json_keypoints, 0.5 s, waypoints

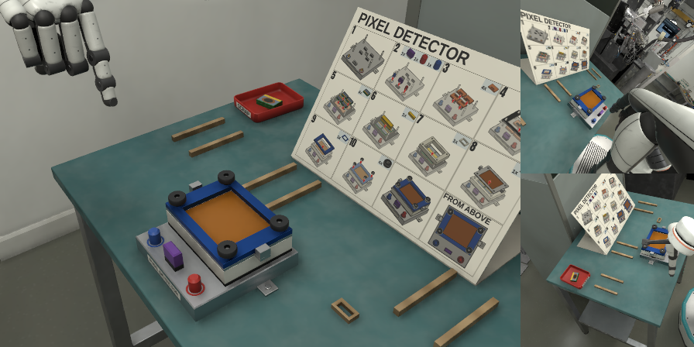R 450 161 255, 0 0 -100, 0 -100 0, 99, tips 21 -16 175, 21 149 176, 9 62 106, -14 57 94, -30 55 85. Base. Camera 68 -517 611, 61 52 -59, 64 -77 -2
{"arm": {"points": [450.3, 161.4, 374.6, 449.7, 220.5, 254.3, 449.9, 101.2, 254.8], "thumb": [21.4, -15.6, 175.0], "index": [21.3, 148.6, 176.1], "middle": [9.0, 61.6, 105.8], "ring": [-13.9, 57.1, 93.6], "little": [-30.4, 55.4, 84.6]}, "base": [0.0, 0.0, 0.000]}

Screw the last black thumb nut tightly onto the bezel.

{"done": true}
